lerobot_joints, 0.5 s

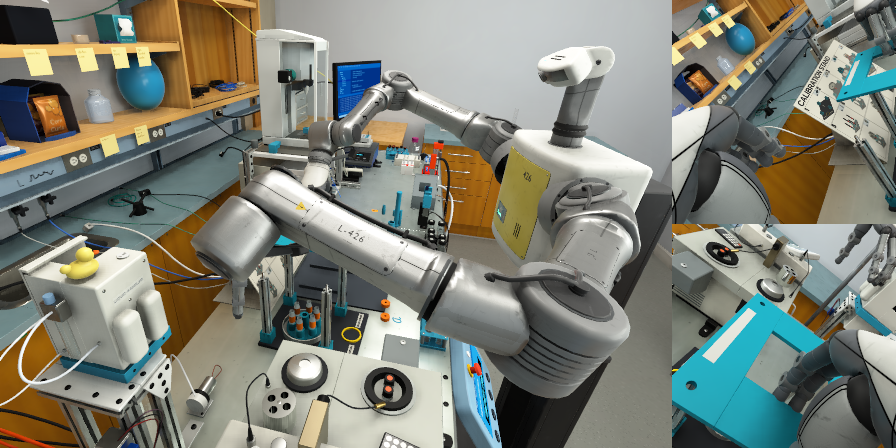R joints 100 58 -93 109 116 -37 -18, 620 -59 287, 0 2 -100, 20 98 2, 46, tips 13 19 134, 26 82 135, 6 82 135, -11 47 60. L joints 68 73 -50 84 121 -59 -38, 726 335 351, 13 -23 -96, -50 83 -26, 104, tips 9 10 133, 25 -112 135, 6 -113 135, -11 -113 131. Torso joints 856. Base. Camera 528 829 731, 4 -89 -46, -100 -6 3
{"right_j1.pos": 99.8, "right_j2.pos": 57.6, "right_j3.pos": -93.4, "right_j4.pos": 109.0, "right_j5.pos": 115.9, "right_j6.pos": -37.0, "right_j7.pos": -17.9, "right_grip.pos": 45, "right_thumb_x.pos": 13.5, "right_thumb_y.pos": 19.4, "right_thumb_z.pos": 133.9, "right_index_x.pos": 25.9, "right_index_y.pos": 82.0, "right_index_z.pos": 135.4, "right_middle_x.pos": 6.4, "right_middle_y.pos": 82.3, "right_middle_z.pos": 135.1, "right_ring_x.pos": -10.8, "right_ring_y.pos": 47.1, "right_ring_z.pos": 60.0, "left_j1.pos": 68.5, "left_j2.pos": 72.6, "left_j3.pos": -50.2, "left_j4.pos": 83.7, "left_j5.pos": 121.4, "left_j6.pos": -59.3, "left_j7.pos": -38.4, "left_grip.pos": 100, "left_thumb_x.pos": 8.8, "left_thumb_y.pos": 10.0, "left_thumb_z.pos": 133.1, "left_index_x.pos": 24.9, "left_index_y.pos": -112.4, "left_index_z.pos": 134.9, "left_middle_x.pos": 6.5, "left_middle_y.pos": -112.7, "left_middle_z.pos": 135.3, "left_ring_x.pos": -11.4, "left_ring_y.pos": -113.2, "left_ring_z.pos": 131.3, "t1.pos": 856.5, "forward.pos": 0.0, "left.pos": 0.0, "turn_left.pos": 0.0}

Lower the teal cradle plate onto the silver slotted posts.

{"right_j1.pos": 100.7, "right_j2.pos": 49.1, "right_j3.pos": -97.9, "right_j4.pos": 107.7, "right_j5.pos": 107.8, "right_j6.pos": -29.3, "right_j7.pos": -8.2, "right_grip.pos": 30, "right_thumb_x.pos": 16.5, "right_thumb_y.pos": 61.5, "right_thumb_z.pos": 119.9, "right_index_x.pos": 23.6, "right_index_y.pos": 59.2, "right_index_z.pos": 130.1, "right_middle_x.pos": 5.7, "right_middle_y.pos": 60.4, "right_middle_z.pos": 127.9, "right_ring_x.pos": -10.8, "right_ring_y.pos": 46.5, "right_ring_z.pos": 60.4, "left_j1.pos": 68.6, "left_j2.pos": 72.7, "left_j3.pos": -50.3, "left_j4.pos": 84.0, "left_j5.pos": 121.4, "left_j6.pos": -59.2, "left_j7.pos": -38.1, "left_grip.pos": 100, "left_thumb_x.pos": 8.8, "left_thumb_y.pos": 9.9, "left_thumb_z.pos": 133.1, "left_index_x.pos": 24.9, "left_index_y.pos": -112.5, "left_index_z.pos": 134.8, "left_middle_x.pos": 6.4, "left_middle_y.pos": -112.6, "left_middle_z.pos": 135.3, "left_ring_x.pos": -11.4, "left_ring_y.pos": -113.3, "left_ring_z.pos": 131.3, "t1.pos": 855.9, "forward.pos": -0.2, "left.pos": 0.0, "turn_left.pos": 0.0}
